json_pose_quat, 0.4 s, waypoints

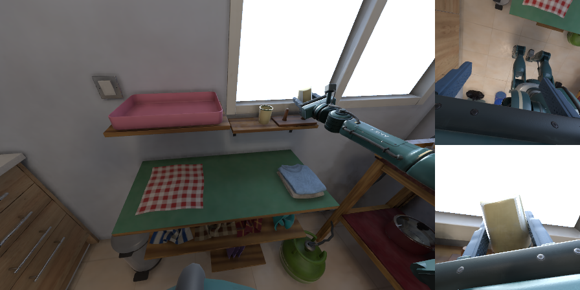R 708 -470 345, 100 -3 7, -5 -93 36, 54. L 290 299 534, 0 0 -100, 0 -100 0, 110. Base. Head -8 35. Camera 116 -12 548, 81 -11 -57, -14 -99 0
{"right": {"position": [0.708, -0.470, 0.345], "rotation": [0.146, 0.672, 0.116, 0.717], "gripper": 0.054}, "left": {"position": [0.290, 0.299, 0.534], "rotation": [0.000, 1.000, 0.000, 0.000], "gripper": 0.110}, "base": [0.000, 0.000, 0.000], "head": [-0.140, 0.613]}

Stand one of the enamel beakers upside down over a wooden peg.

{"right": {"position": [0.711, -0.505, 0.331], "rotation": [0.001, 0.708, -0.002, 0.706], "gripper": 0.044}, "left": {"position": [0.290, 0.299, 0.533]}, "head": [-0.137, 0.611]}
